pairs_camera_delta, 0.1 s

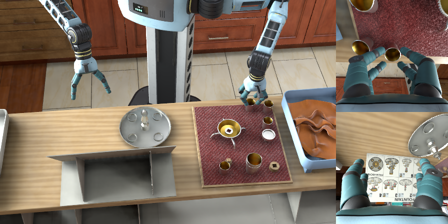R -289 -76 1750, 11 91 40, 97 -19 15, 112, tips 19 -66 131, 19 66 131, -19 66 131, -19 -66 131. L 340 -52 1905, 0 63 78, -99 8 -7, 30, tips 19 24 130, 19 -22 130, -19 -21 130, -19 21 130. Base. Camera 1525, 0 -63 -78

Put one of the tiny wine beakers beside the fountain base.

R: position x=+0 y=+0 z=+0 thumb thumb_x=+0 thumb_y=+0 thumb_z=+0 index index_x=+0 index_y=+0 index_z=+0 middle middle_x=+0 middle_y=+0 middle_z=+0 ring ring_x=+0 ring_y=+0 ring_z=+0 | L: position x=+0 y=+10 z=+12 rotation rx=-0.1 ry=+0.1 rz=-0.1 grip=+2 thumb thumb_x=+0 thumb_y=+0 thumb_z=+1 index index_x=+0 index_y=-3 index_z=+1 middle middle_x=+0 middle_y=-4 middle_z=+1 ring ring_x=+0 ring_y=+4 ring_z=+1 | base forward=+0 left=+0 turn_left=+0.0
